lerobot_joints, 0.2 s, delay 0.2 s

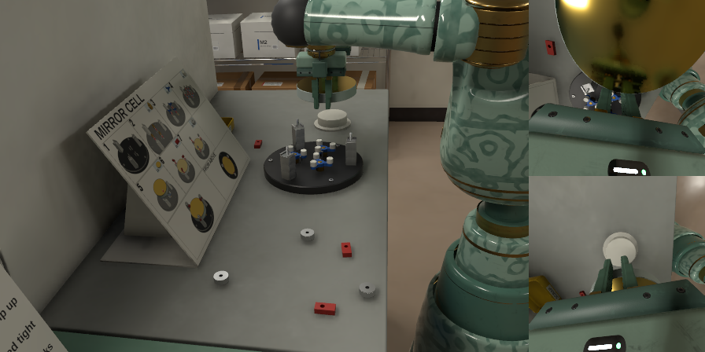R joints 86 36 -85 100 -135 113 102, 478 -164 122, 0 -3 -100, -97 -25 0, 16. L joints 99 10 -101 93 122 -96 36, 436 -1 121, 0 2 -100, -97 -26 -1, 16. Torso joints 370. Base. Camera -18 1125 587, 43 -77 -48, -89 -45 -8
{"right_j1.pos": 86.2, "right_j2.pos": 36.0, "right_j3.pos": -84.8, "right_j4.pos": 99.8, "right_j5.pos": -135.5, "right_j6.pos": 112.9, "right_j7.pos": 102.0, "right_grip.pos": 15, "left_j1.pos": 98.8, "left_j2.pos": 10.5, "left_j3.pos": -101.3, "left_j4.pos": 93.0, "left_j5.pos": 121.6, "left_j6.pos": -96.3, "left_j7.pos": 36.4, "left_grip.pos": 15, "t1.pos": 369.9, "forward.pos": 0.0, "left.pos": 0.0, "turn_left.pos": 0.0}

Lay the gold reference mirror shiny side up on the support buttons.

{"right_j1.pos": 85.5, "right_j2.pos": 26.8, "right_j3.pos": -83.8, "right_j4.pos": 98.9, "right_j5.pos": -136.0, "right_j6.pos": 113.8, "right_j7.pos": 108.9, "right_grip.pos": 15, "left_j1.pos": 99.5, "left_j2.pos": 21.0, "left_j3.pos": -101.4, "left_j4.pos": 103.3, "left_j5.pos": 119.8, "left_j6.pos": -94.9, "left_j7.pos": 35.8, "left_grip.pos": 14, "t1.pos": 370.1, "forward.pos": 0.1, "left.pos": 0.1, "turn_left.pos": 0.0}
